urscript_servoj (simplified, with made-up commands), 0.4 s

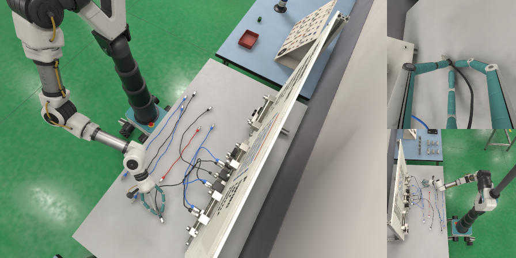R joints 0 31 -23 82 -20 -45 -107, 586 -469 16, 65 -38 -66, -57 32 -75, 17, tips 0 -14 199, 13 8 200, -13 8 200. Torso joints 528. Base. Camera 709 -396 1038, -22 33 -92, 81 59 2
servoj([0.0000, 0.5461, -0.3945, 1.4265, -0.3404, -0.7792, -1.8606])
rq_move(230)
set_thumb([0.000, -0.014, 0.199])
set_index([0.013, 0.008, 0.200])
set_middle([-0.013, 0.008, 0.200])
set_torso([0.528])
set_base([0.000, 0.000, 0.0000])

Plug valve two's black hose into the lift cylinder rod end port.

servoj([0.0432, 0.4649, -0.3780, 1.3866, -0.3825, -0.9129, -1.8053])
rq_move(222)
set_thumb([0.000, -0.013, 0.200])
set_index([0.014, 0.014, 0.201])
set_middle([-0.013, 0.014, 0.201])
